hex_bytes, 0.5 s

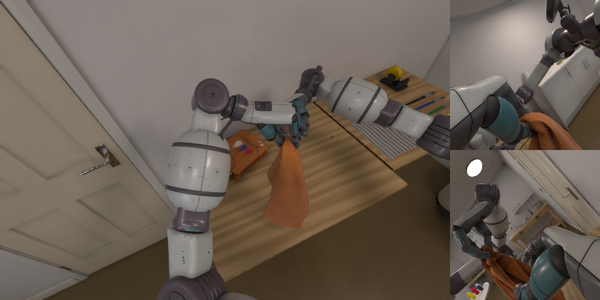R 135 578 520, 5 17 -98, -100 0 -5, 43, tips 22 26 153, 30 90 155, 6 90 154. L 104 489 410, 42 91 -1, -91 42 3, 0, tips 24 -43 154, 30 -63 155, 10 -59 154. Base. Camera 1734, -13 77 63, 99 16 0

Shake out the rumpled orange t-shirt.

800800800800800800A2A800800800800800800800800800800800800800800800FFF800800800800800800800800800800800800
